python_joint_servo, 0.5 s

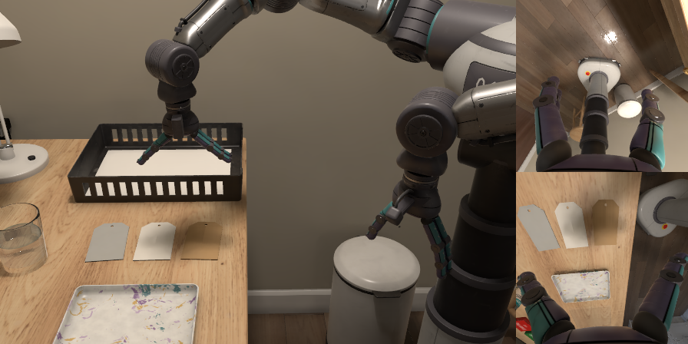R joints 125 44 13 70 -40 -61 -143, 367 -380 162, -4 4 -100, -72 69 5, 83, tips 0 -72 80, 8 70 83, -8 70 83. L joints 109 7 63 91 111 66 -14, 326 -4 171, 0 0 -100, 0 -100 0, 83, tips 0 50 96, 8 -49 97, -8 -49 97. Torso joints 332. Camera 807 200 558, -63 -60 -49, -69 72 0
right.servo_j([2.181, 0.775, 0.225, 1.220, -0.703, -1.058, -2.501])
right.gripper.move(0.083)
right.move_thumb(0.000, -0.072, 0.080)
right.move_index(0.008, 0.070, 0.083)
right.move_middle(-0.008, 0.070, 0.083)
left.servo_j([1.910, 0.117, 1.099, 1.593, 1.929, 1.158, -0.253])
left.gripper.move(0.083)
left.move_thumb(0.000, 0.050, 0.096)
left.move_index(0.008, -0.049, 0.097)
left.move_middle(-0.008, -0.049, 0.097)
torso.move(0.332)

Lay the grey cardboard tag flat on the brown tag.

right.servo_j([2.194, 0.774, 0.217, 1.225, -0.701, -1.063, -2.502])
right.move_thumb(0.000, -0.073, 0.079)
right.move_index(0.008, 0.072, 0.080)
right.move_middle(-0.008, 0.072, 0.080)
left.servo_j([1.917, 0.119, 1.104, 1.596, 1.935, 1.164, -0.251])
torso.move(0.284)
